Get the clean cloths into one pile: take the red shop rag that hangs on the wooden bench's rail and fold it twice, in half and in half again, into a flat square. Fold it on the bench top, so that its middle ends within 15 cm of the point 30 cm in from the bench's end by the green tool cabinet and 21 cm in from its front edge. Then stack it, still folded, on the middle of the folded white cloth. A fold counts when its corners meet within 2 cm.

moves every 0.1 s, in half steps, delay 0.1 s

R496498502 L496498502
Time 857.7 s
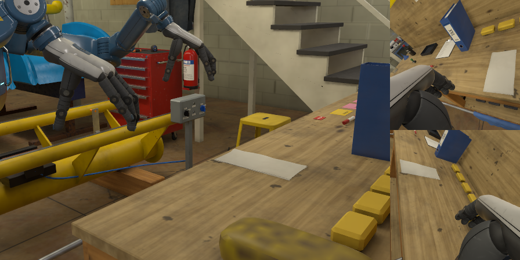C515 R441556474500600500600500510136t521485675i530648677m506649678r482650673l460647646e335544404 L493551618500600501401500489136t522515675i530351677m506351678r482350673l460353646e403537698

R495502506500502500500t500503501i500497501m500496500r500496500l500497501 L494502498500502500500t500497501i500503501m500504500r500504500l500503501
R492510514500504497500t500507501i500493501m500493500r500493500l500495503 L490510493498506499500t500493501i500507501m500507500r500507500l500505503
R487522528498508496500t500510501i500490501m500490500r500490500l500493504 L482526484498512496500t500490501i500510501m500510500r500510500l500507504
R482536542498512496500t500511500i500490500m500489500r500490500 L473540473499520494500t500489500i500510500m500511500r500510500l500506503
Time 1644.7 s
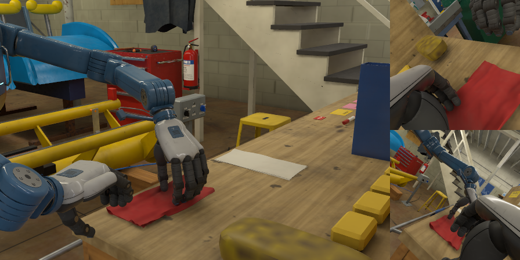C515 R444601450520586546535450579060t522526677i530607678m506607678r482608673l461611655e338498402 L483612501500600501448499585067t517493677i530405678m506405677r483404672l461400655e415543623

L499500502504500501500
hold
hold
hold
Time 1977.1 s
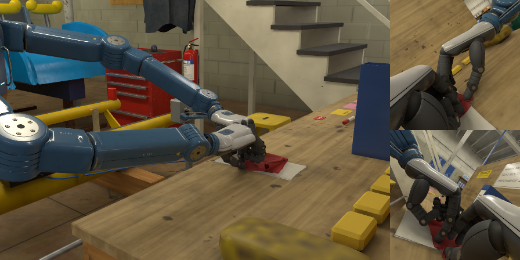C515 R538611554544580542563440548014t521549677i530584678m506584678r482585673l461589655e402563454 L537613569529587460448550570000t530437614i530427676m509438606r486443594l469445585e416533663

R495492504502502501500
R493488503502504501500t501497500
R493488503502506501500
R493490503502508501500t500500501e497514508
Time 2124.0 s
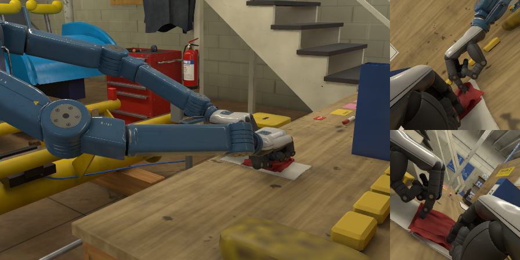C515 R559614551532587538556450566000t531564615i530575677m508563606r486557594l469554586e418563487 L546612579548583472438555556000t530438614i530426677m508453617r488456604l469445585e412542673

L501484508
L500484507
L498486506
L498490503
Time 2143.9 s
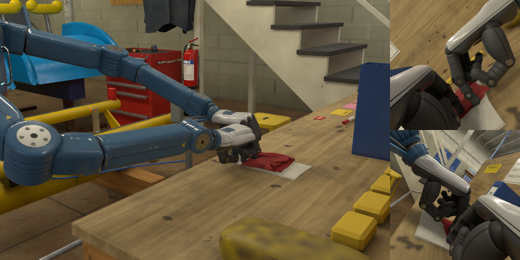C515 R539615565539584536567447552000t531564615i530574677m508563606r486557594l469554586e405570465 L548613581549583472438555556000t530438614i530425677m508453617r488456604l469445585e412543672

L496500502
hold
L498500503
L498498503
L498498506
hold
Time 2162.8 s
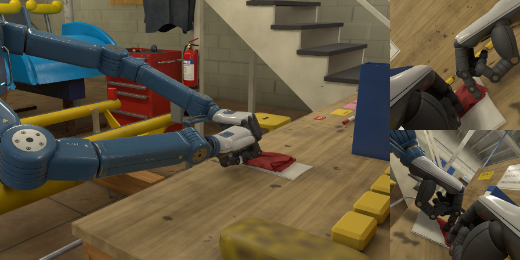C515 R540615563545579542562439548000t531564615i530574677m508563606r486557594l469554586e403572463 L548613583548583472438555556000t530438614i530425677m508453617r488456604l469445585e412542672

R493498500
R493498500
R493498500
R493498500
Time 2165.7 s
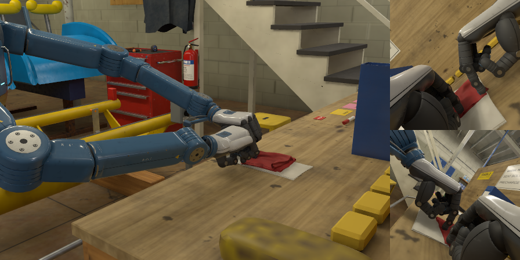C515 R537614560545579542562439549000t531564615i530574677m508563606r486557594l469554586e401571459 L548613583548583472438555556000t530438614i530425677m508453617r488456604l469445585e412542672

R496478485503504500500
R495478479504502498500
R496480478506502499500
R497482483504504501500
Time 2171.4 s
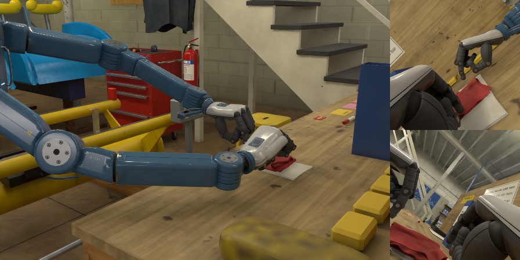C515 R565605552561554558539416537000t531564615i530574677m508563606r486557594l469554586e410582498 L543608590548583472438555556000t530438614i530426677m508453617r488456604l469445585e410538684

R490494497493502510500
R485490494489504515500
R479490495486504519500
R476490495482504524500
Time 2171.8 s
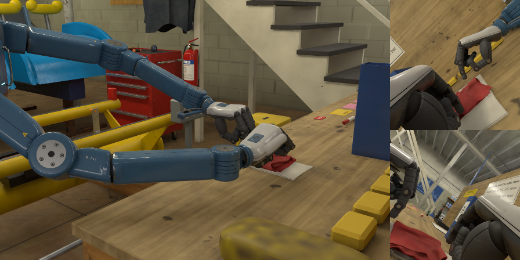C515 R563605551557563553548422541000t531564615i530574677m508563606r486557594l469554586e408582492 L543608590548583472438555556000t530438614i530426677m508453617r488456604l469445585e410538684

R479490495482506524500
R482494494486504519500e515450452
R486502495489502515500
R492506497
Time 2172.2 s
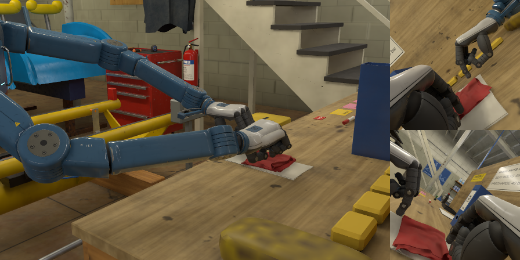C515 R559605549547577543561436547000t531564615i530574677m508563606r486557594l469554586e408575477 L543608590548583472438555556000t530438614i530426677m508453617r488456604l469445585e410538684

R496510499498500503500
R497512500 L498498503
R500508500
R500508497
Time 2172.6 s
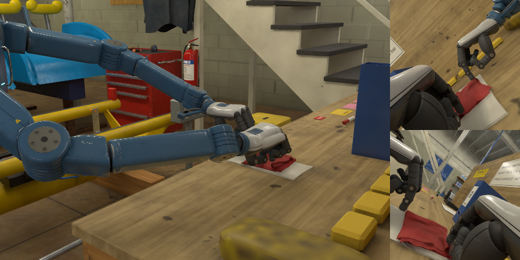C515 R559608548545579542563439548000t531564615i530574677m508563606r486557594l469554586e408573475 L543608590548583472438555556000t530438614i530426677m508453617r488456604l469445585e410538684

R501506496
R500504497
R501504498
R501506498 L497496500
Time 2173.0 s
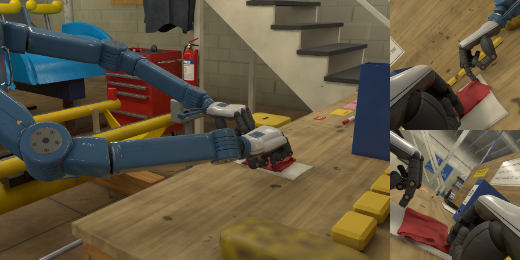C515 R559611547545579542562439548000t531564615i530574677m508563606r486557594l469554586e409574477 L543608590548583472438555556000t530438614i530426677m508453617r488456604l469445585e410538684

R501504498
R501504496
R501502496
R501502498
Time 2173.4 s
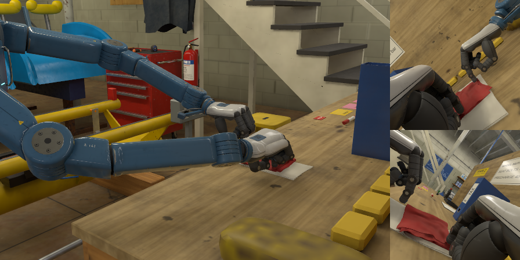C515 R561613546545579542562439548000t531564615i530574677m508563606r486557594l469554586e409574479 L543608590548583472438555556000t530438614i530426677m508453617r488456604l469445585e410538684

R501502498
R501502498 L496498502
R501500498
R500498497
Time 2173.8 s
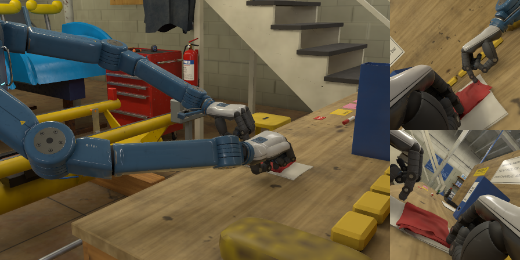C515 R562614546545579542562439548000t531564615i530574677m508563606r486557594l469554586e410574481 L543608590548583472438555556000t530438614i530426677m508453617r488456604l469445585e410538684

hold
R498498499
hold
hold
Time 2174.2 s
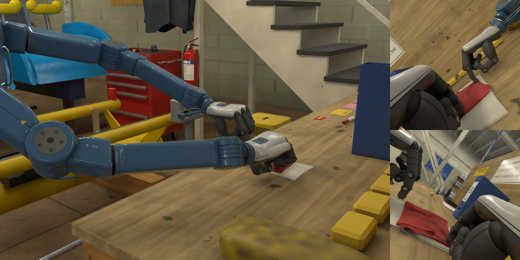C515 R562614545545579542562439548000t531564615i530574677m508563606r486557594l469554586e410574482 L543608590548583472438555556000t530438614i530426677m508453617r488456604l469445585e410538684

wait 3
R496498502
R496500502
hold
R497500500
R497502500
hold
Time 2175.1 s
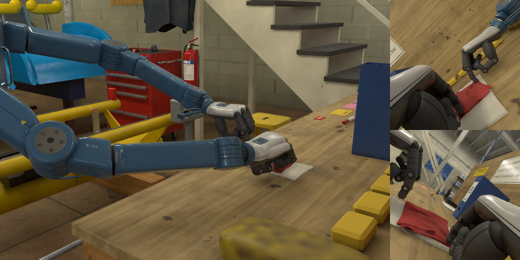C515 R562614545545579542562439548000t531564615i530574677m508563606r486557594l469554586e410574482 L543608590548583472438555556000t530438614i530426677m508453617r488456604l469445585e410538684

hold
R496498502
R496494502
R497490500
R497484500
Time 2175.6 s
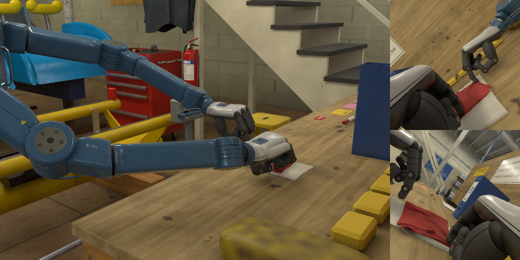C515 R562614545545579542562439548000t531564615i530574677m508563606r486557594l469554586e410574482 L543608590548583472438555556000t530438614i530426677m508453617r488456604l469445585e410538684

R494478501
R494474501
R496474502
R496476502
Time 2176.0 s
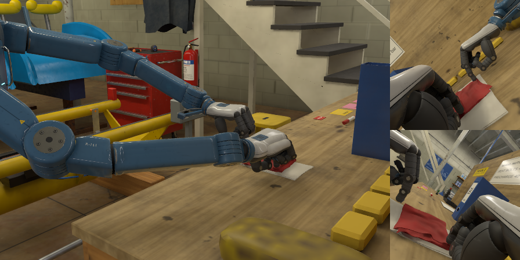C515 R562611545545579541563439548000t531564615i530574677m508563606r486557594l469554586e410574480 L543608590548583472438555556000t530438614i530426677m508453617r488456604l469445585e410538684

R498480503504500495500
R500480507505498489500
R501486513510496483500
R503488517516494477500
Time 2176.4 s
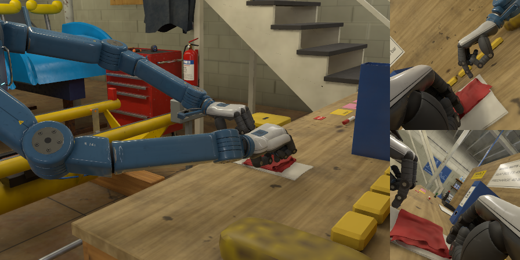C515 R562607546548576543560435547000t531564615i530574677m508563606r486557594l469554586e409574480 L543608590548583472438555556000t530438614i530426677m508453617r488456604l469445585e410538684

R503494520518494476500
R504496522519496474500
R502498518515496479500
R499500514509498487500
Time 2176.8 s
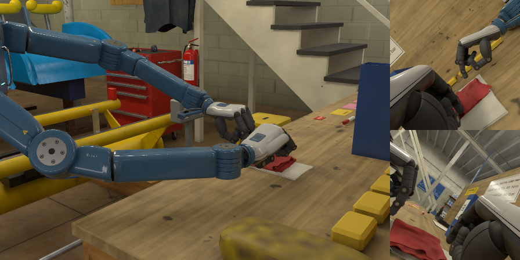C515 R564605550558561554545421541000t531564615i530574677m508563606r486557594l469554586e409581493 L543608590548583472438555556000t530438614i530426677m508453617r488456604l469445585e410538684

R498496506505500494500
hold
hold
R496496502
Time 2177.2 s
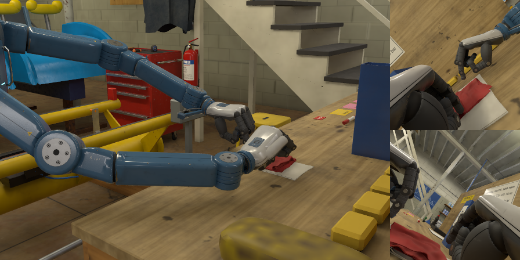C515 R565605552561554558540416537000t531564615i530574677m508563606r486557594l469554586e409582498 L543608590548583472438555556000t530438614i530426677m508453617r488456604l469445585e410538684

hold
hold
R496496502
R495494504
hold
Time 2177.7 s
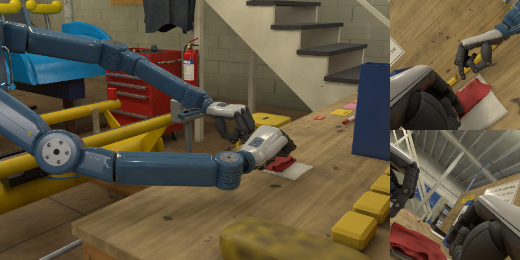C515 R565605552561555558540416537000t531564615i530574677m508563606r486557594l469554586e410582498 L543608590548583472438555556000t530438614i530426677m508453617r488456604l469445585e410538684

hold
hold
L496498495
L497498488
L495498476
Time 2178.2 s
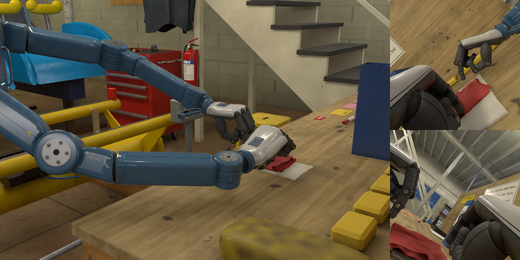C515 R565605552561555558540416537000t531564615i530574677m508563606r486557594l469554586e409582498 L543608590548583472438555556000t530438614i530426677m508453617r488456604l469445585e410538684

L495498467
R496496499 L494498461
L493498458
L493498458
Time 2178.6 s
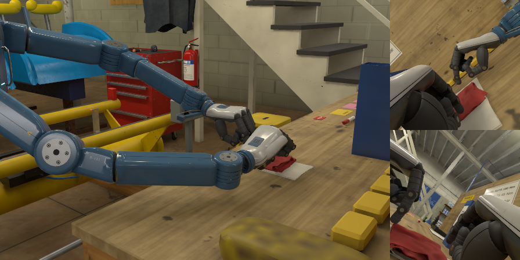C515 R565605552561555558540416537000t531564615i530574677m508563606r486557594l469554586e409582498 L543608583548583472438555556000t530438614i530426677m508453617r488456604l469445585e411538680

L493500458
L494502464
L497506470
R496496502 L495508479
